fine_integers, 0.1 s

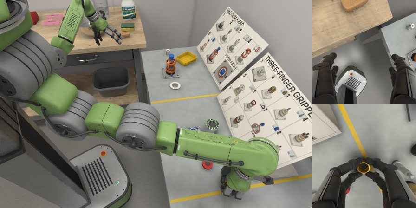R 471 -580 19, 0 0 -100, -74 -67 0, 5, tips 19 -11 145, 18 10 145, -18 10 145, -18 -12 146. L 458 352 139, 35 -3 -94, 59 -77 25, 126, tips 18 74 147, 18 -74 147, -18 -74 147, -18 74 147. Base. Camera 152 -595 690, 36 54 -76, 83 -56 0
47061,-57999,1854,-28688,12742,-54,456,1908,-1072,14550,1842,984,14510,-1842,1025,14532,-1842,-1203,14558,45766,35211,13860,27783,10028,4867,12610,1842,7400,14657,1842,-7408,14653,-1842,-7408,14653,-1842,7408,14654,0,0,0

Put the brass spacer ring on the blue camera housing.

47094,-57562,3128,-28794,12489,-32,0,1809,-392,14256,1842,13,14107,-1842,-64,14098,-1842,-10,14056,45755,35207,13867,27782,10028,4862,12610,1842,7402,14656,1842,-7409,14653,-1842,-7410,14652,-1842,7410,14652,-3,-10,-2
